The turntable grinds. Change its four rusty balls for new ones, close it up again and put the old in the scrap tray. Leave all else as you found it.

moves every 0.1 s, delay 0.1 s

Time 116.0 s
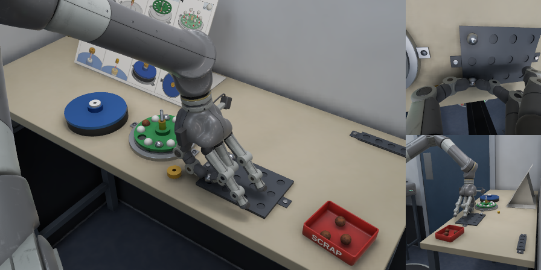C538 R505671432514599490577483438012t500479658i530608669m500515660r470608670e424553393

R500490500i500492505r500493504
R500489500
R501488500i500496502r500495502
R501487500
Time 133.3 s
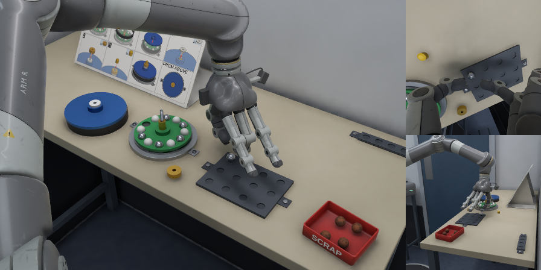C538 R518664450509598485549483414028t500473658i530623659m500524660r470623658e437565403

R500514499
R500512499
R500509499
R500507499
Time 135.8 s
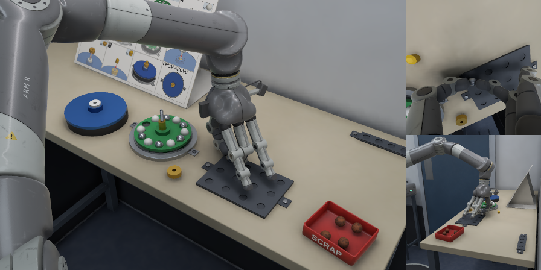C538 R518671449509598485549483414012t500480658i530608671m500515660r470609670e437569404

R500492500i500500499r500498501
R500490500
R500489500i500499500r500497502
R500487500i500493504r500496502
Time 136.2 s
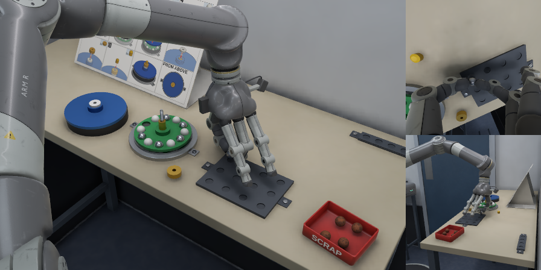C538 R518668449509598485548483414012t500480658i530607670m500515660r470607671e437567404

R500487499
R500492500i500493504
R500498500i500496502r500496502
hold
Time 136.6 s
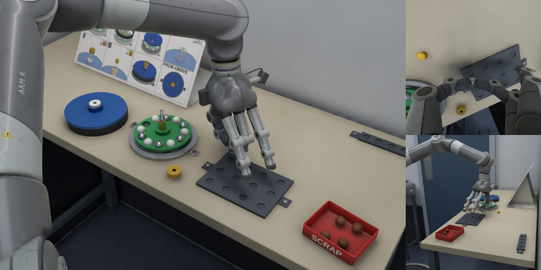C538 R518663449509599485548483414012t500480658i530600674m500515660r470603673e437565402

Ri500497501r500496502
R498499501
R490495506i500497501m500491495r500497501
R480491511
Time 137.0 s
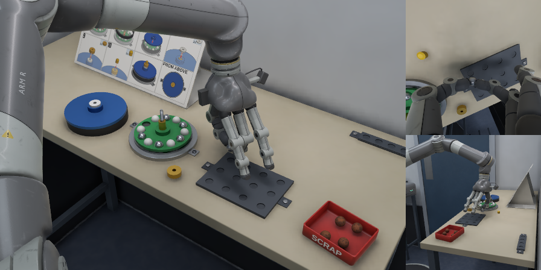C538 R517663450509598485548483414012t500480658i530597676m500515660r470599675e437565402

R470487517i500498501r500497501
R464484521499500500500
R460482523498500499500
R458482524e483503497
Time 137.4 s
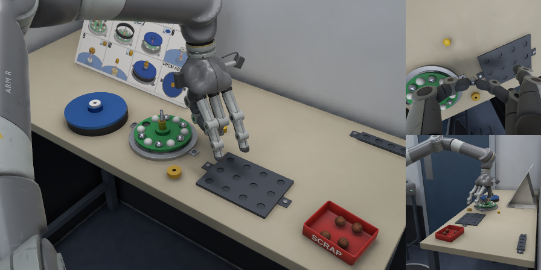C538 R503657458509598484548482414011t500480658i530595676m500515660r470596676e431564401

R457482525499501500500e486505498
R457482525499501500500e490505499
R457482525499500500500
R458485524499500500500
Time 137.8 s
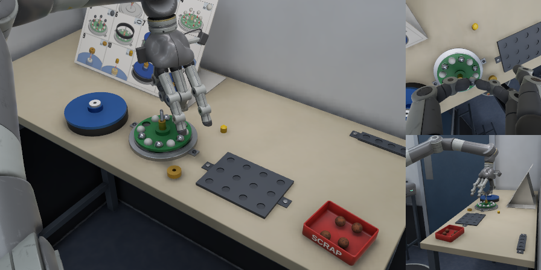C538 R484649469510598483547480414011t500480658i530594677m500515660r470595676e424565399

R462500522499500500500
R469516518499500500500
R483527511
R495530503
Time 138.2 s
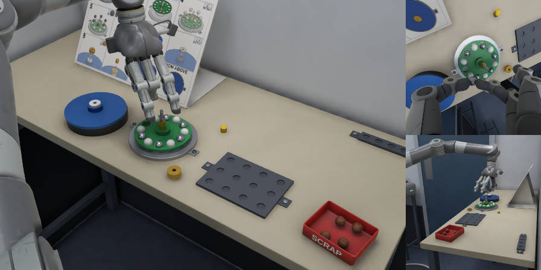C538 R468651478511597481547478415012t500480658i530594677m500515660r470595676e422570401

R500525500500501501500
R500517500
R501509500
R501502499
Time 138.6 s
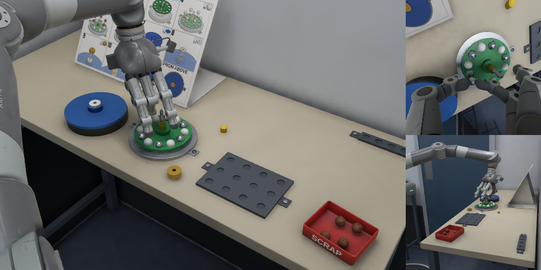C538 R468661478510597480546477414012t500480658i530594677m500515660r470595676e422576403

hold
hold
R500505500
R500511499
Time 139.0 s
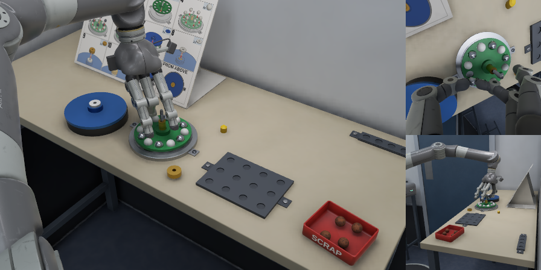C538 R468661478510598480546478414012t500480658i530594677m500515660r470595676e422576403

R500512499
R500510500
R500508500
R500506499
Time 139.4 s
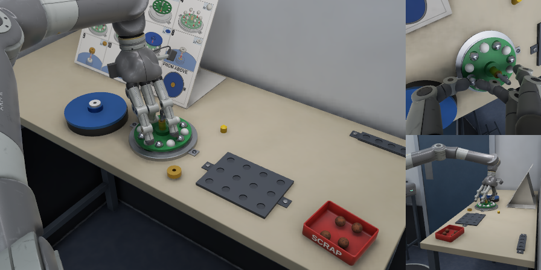C538 R468666478510597480546478414012t500480658i530594677m500515660r470595676e422579403

R500503499
hold
hold
R500500500t500503499m500495497
R500501500t500501500m500499500
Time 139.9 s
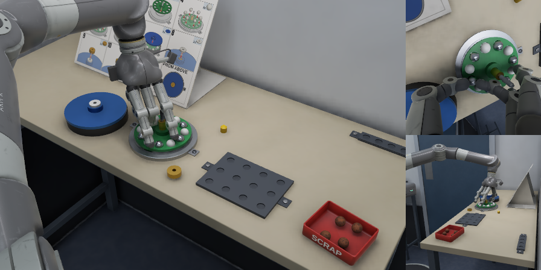C538 R468667478510597480546478414012t500480658i530594677m500515660r470595676e421579403

Rt500498500m500502500
R500501500t500497500m500503500
R500501500t500495500m500505500
Rt500492501i500509496m500508500r500508496
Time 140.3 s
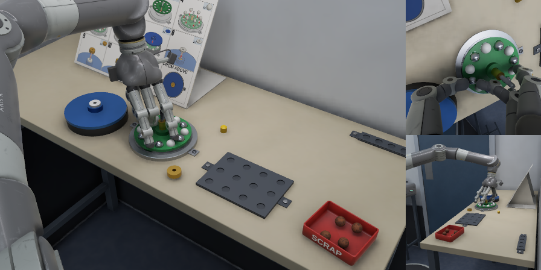C538 R468668478510598480546478414014t500479658i530594677m500516661r470595676e421580403

R499496500t500492501i500517491r500517491
R497490499500497500500t500494500i500522486r500517490
R492486497501486500500i500519487r500516489e486488492
R487486495501474500500t500501499i500513490r500513490
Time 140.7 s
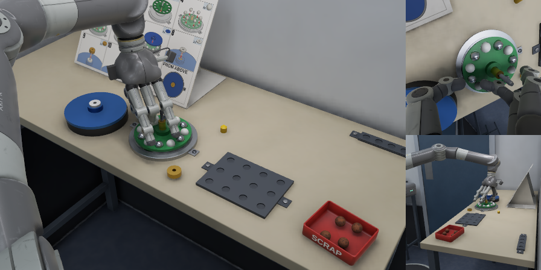C538 R467666478511598481548478415029t500471659i530610669m500524661r470610669e421578403

R484488495501465501500t500503500i500508494r500510492
R485492495501460501500t500503500i500503497r500506495
R486494494501458501500i500503497r500503497
R485496494501458502500
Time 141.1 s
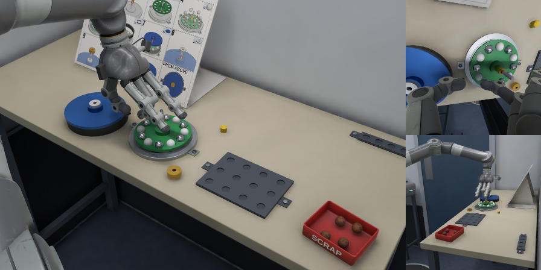C538 R461661476517598490583480449028t500473658i530623659m500524661r470623659e412568395

R487497495501458502500r500501499
R488497496500458502500e501473484
R488497497499458502500e506475487
R488497498499458502500e513475490
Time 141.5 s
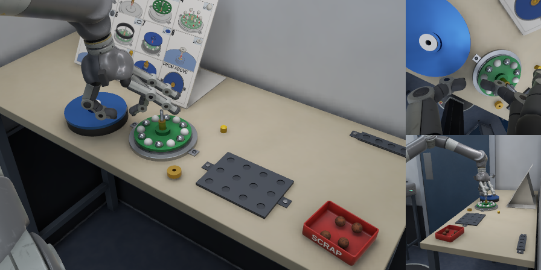C538 R455660475516599502598483511028t500473658i530624657m500524661r470624657e411554388

R490497500499458502500e518477492
R490497501499458502500e520481495
R490497503499458502500
R490497504498458502500
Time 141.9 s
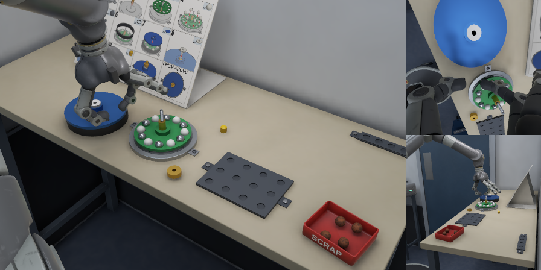C538 R450659475510599509571486569028t500473658i530624657m500524661r470624657e418545384

R492497505498458501500
R492497506498458501500
R492498507498458501500
R492497508498458500500
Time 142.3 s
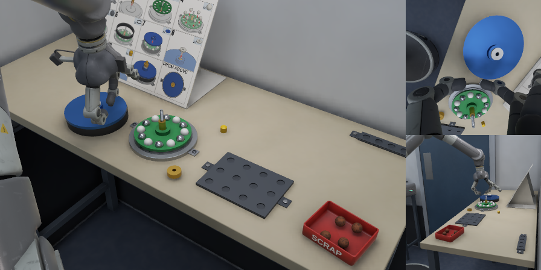C538 R445657477502599510513490599028t500473658i530624657m500524661r470624657e428540385

R492497508498458500500e514505508
R492498509498458500500
R492498510498458499500
R493498510498458498500
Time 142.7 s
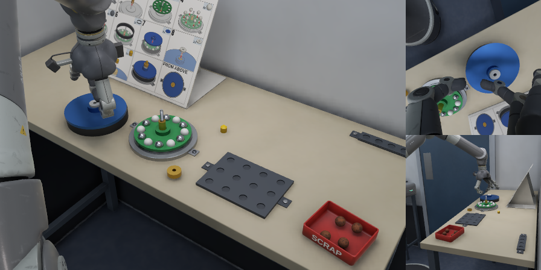C538 R441656480497600506449493586028t500473658i530624657m500524661r470624657e436542389

R492497511499458498500
R492498512499458499500
R492498513499458498500
R492498514500458498500
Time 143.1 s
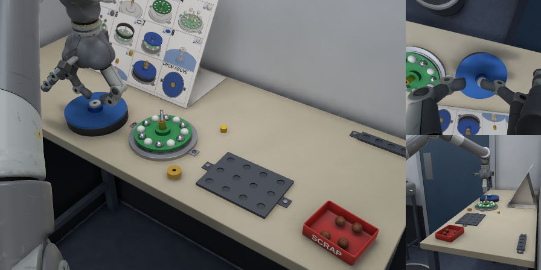C538 R438655485497600501407497537028t500473658i530624657m500524661r470624657e441547393

R491497515500462498500
R493497514500468498500e498515509
R495498509500481499500
R498499503500494500500
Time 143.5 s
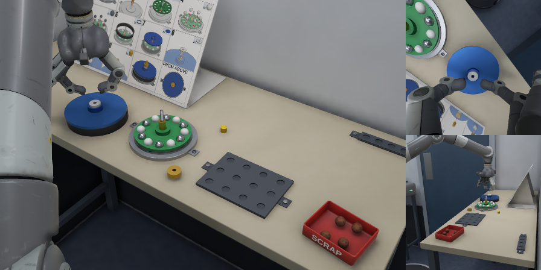C538 R435654492500600500402500479028t500473658i530624657m500524661r470624657e442554398

hold
hold
hold
Rt500488508m500512507
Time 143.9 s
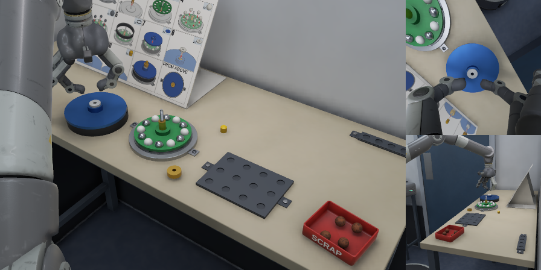C538 R434654493500600500404500474028t500473658i530624657m500524661r470624657e442555399

Rt500458514i500498501m500542514r500498501
Rt500429507i500496503m500571509r500495503
Rt500421490i500496502m500572496r500495503
Rt500443484i500497501m500550486
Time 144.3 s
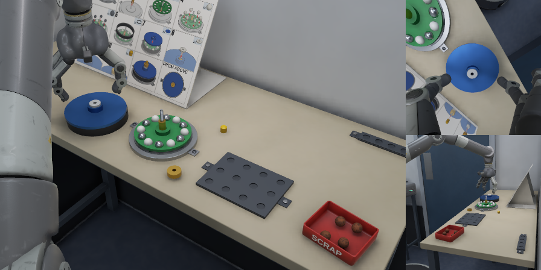C538 R434654493500600500403500474131t500425673i530622659m500579676r470621659e442555399

Rm500525487
Rt500487492m500513492
hold
R500502500t500503504i500495503m500494504r500495503
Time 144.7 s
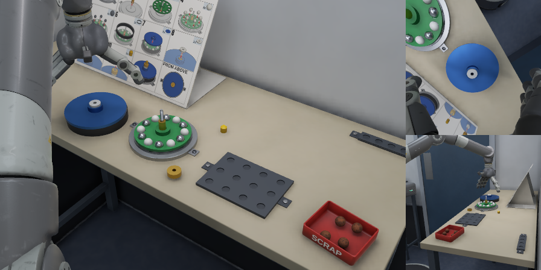C538 R434654493500600500403500474153t500382657i530619660m500617661r470619660e442555399

R500510500t500511510i500487509m500487509r500487508
R500518500t500513511i500487509m500488508
R500523500t500515511i500490507m500491506r500491506
R500524500t500514510i500489507m500487509r500489508
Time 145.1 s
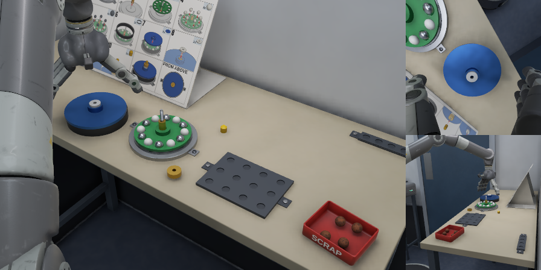C538 R434659493500600500403500474153t500391665i530607668m500607668r470607667e442557400

R500520500t500506504i500492505m500494504r500488508
R500513501t500507504i500493504m500493504r500493504
R500509500i500495503m500496502r500495503
R500507500t500504502i500499500r500498501
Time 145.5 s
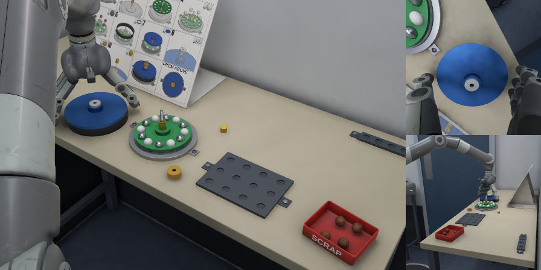C538 R434667493500600500403500474153t500401672i530598674m500597674r470597675e442561402

R500504500t500512505i500496501m500494502r500494502
Rt500502501i500499501m500498501r500497501
Rt500509504i500495503m500495503r500494503
Rt500496498i500500501m500502499r500502499
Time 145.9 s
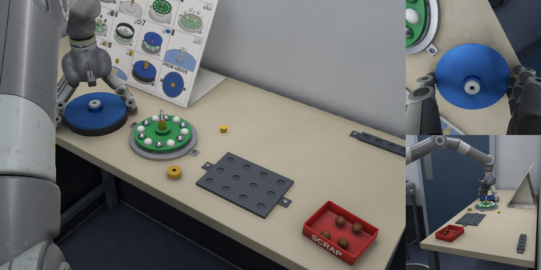C538 R434669493500600500403500474153t500407675i530595675m500593676r470592676e442562402

Rt500495497i500498501m500499501r500493501
Rt500494497i500497502m500496501r500493501
Ri500496502m500497502r500492501
Ri500496502m500496501r500494501
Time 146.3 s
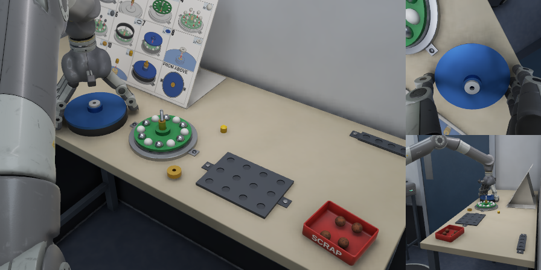C538 R434669493500600500403500474153t500403673i530592677m500590678r470585678e442562402

Ri500495500m500495500r500495500
Ri500495500r500495500
Ri500496500m500496500r500496500
Ri500495500m500495500r500496500
Ri500495500r500496500
Ri500496500m500501500r500501500
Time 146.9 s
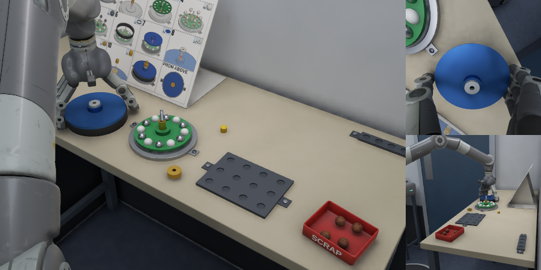C538 R434669493500600500403500474153t500402673i530584678m500583678r470577678e442562402

Ri500496500r500502500
Ri500496500
Ri500496500
Ri500496500
Rt500509504i500499500m500499500r500499500
Rt500517507i500496501m500494502r500495501
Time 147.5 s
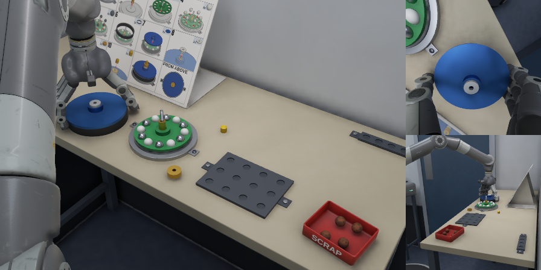C538 R434669493500600500403500474153t500402673i530576678m500584678r470578678e442562402

Rt500526509i500491502m500489503r500489502
Rt500531509i500484503m500485504r500485503
Rm500486503
Rt500529507i500483502m500485503r500484502
Rm500486503
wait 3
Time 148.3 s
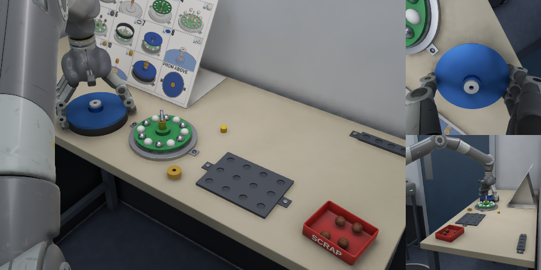C538 R434669493501600500403501474148t500410676i530575679m500581679r470575679e442562402

R500497500
R500492500
R500487500
R501484500
R501482500
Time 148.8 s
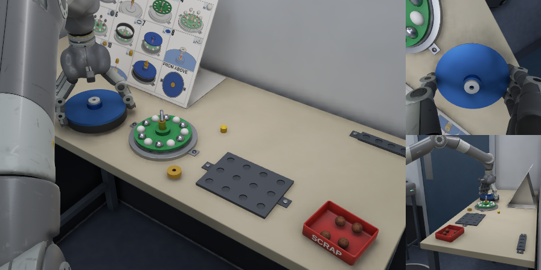C538 R434666493500600500403500474148t500410676i530576678m500581679r470575679e442560401

R500483500
R500488499
hold
Rt500527507i500482502m500485503r500484502
